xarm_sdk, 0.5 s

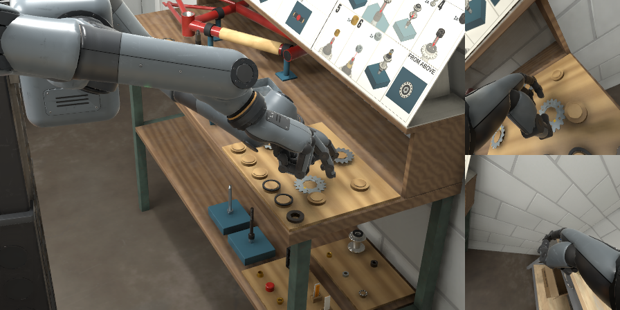R 378 -389 363, 9 -3 -100, 94 -34 9, 0, tips 35 77 95, 30 110 121, 6 40 65, -13 38 60. L 572 40 51, 0 0 -100, -92 -39 0, 20, tips 17 -21 108, 26 -72 109, 6 -44 75, -13 -40 67. Base. Camera 53 -1368 1094, 19 81 -56, 97 -22 0
right.set_servo_cartesian([377.9, -388.7, 363.0, 174.9, -0.2, 70.2])
right.set_gripper_position(0)
right.move_thumb(34.7, 76.7, 94.5)
right.move_index(29.5, 110.1, 120.6)
right.move_middle(5.6, 39.9, 64.6)
right.move_ring(-13.0, 37.6, 59.6)
left.set_servo_cartesian([571.6, 40.3, 51.1, -179.8, 0.1, -67.2])
left.set_gripper_position(181)
left.move_thumb(17.3, -20.7, 107.9)
left.move_index(26.2, -71.6, 109.1)
left.move_middle(5.6, -43.7, 74.5)
left.move_ring(-13.1, -40.2, 66.7)
base.move(0.0, 0.0, 0.0)

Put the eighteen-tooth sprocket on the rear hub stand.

right.set_servo_cartesian([377.7, -388.3, 363.2, 174.8, -0.2, 70.2])
right.move_thumb(34.8, 76.7, 94.5)
right.move_index(29.4, 109.5, 120.3)
right.move_middle(5.6, 39.9, 64.5)
right.move_ring(-12.8, 37.6, 59.5)
left.set_servo_cartesian([566.1, 46.6, 48.7, -179.8, 0.2, -81.8])
left.set_gripper_position(183)
left.move_thumb(17.4, -20.0, 108.2)
left.move_index(26.2, -71.6, 109.2)
left.move_middle(5.6, -43.8, 74.6)
left.move_ring(-13.1, -40.3, 67.2)
